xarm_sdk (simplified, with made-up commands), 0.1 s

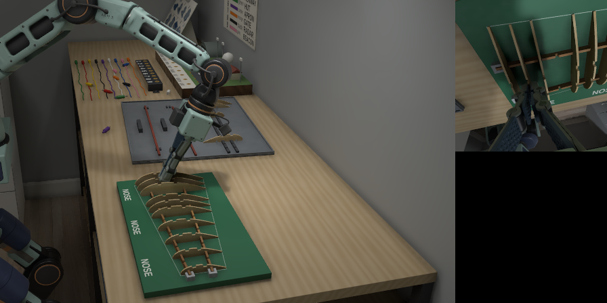R 476 -236 906, -43 1 -90, 0 -100 -2, 2. Base. Camera 250 -1455 1537, 27 87 -42, 96 -28 3
arm.set_servo_cartesian([475.5, -235.7, 905.6, -179.0, 25.5, 0.4])
arm.set_gripper_position(13)
base.move(0.0, 0.0, 0.0)

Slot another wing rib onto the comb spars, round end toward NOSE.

arm.set_servo_cartesian([475.5, -235.7, 904.6, -179.0, 25.5, 0.4])
arm.set_gripper_position(99)
